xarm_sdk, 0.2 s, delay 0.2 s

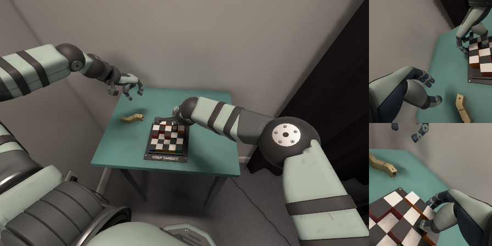R 492 243 905, -10 21 -97, 93 38 -2, 36, tips 11 14 105, 19 65 106, 3 62 105, -9 34 56. L 495 417 993, 0 -1 -100, -94 34 0, 31, tips 10 -19 105, 18 -63 105, 3 -62 105, -8 -34 56. Base. Head 24 53. Camera 123 34 1463, 55 24 -80, 40 -91 0
right.set_servo_cartesian([491.5, 243.5, 904.8, -179.0, -13.4, 111.9])
right.set_gripper_position(384)
right.move_thumb(10.6, 14.5, 105.0)
right.move_index(19.2, 64.7, 106.0)
right.move_middle(2.9, 62.4, 105.3)
right.move_ring(-8.6, 34.2, 55.7)
left.set_servo_cartesian([494.9, 416.8, 992.6, 179.9, -0.6, -109.7])
left.set_gripper_position(331)
left.move_thumb(10.2, -18.7, 104.6)
left.move_index(17.9, -63.0, 105.2)
left.move_middle(3.1, -62.3, 105.4)
left.move_ring(-8.4, -33.8, 55.7)
base.move(0.0, 0.0, 0.0)
head.move(23.9, 52.6)

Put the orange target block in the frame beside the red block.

right.set_servo_cartesian([491.2, 243.6, 905.2, -179.0, -13.5, 112.0])
right.set_gripper_position(343)
right.move_thumb(9.6, 17.9, 104.3)
right.move_index(18.1, 63.3, 106.0)
right.move_middle(3.0, 64.1, 105.3)
right.move_ring(-8.6, 34.4, 55.8)
left.set_servo_cartesian([494.7, 416.8, 992.8, 179.9, -0.6, -109.7])
left.move_thumb(10.0, -18.7, 104.6)
left.move_index(17.7, -63.3, 105.2)
left.move_middle(3.1, -62.8, 105.5)
left.move_ring(-8.4, -33.8, 55.0)
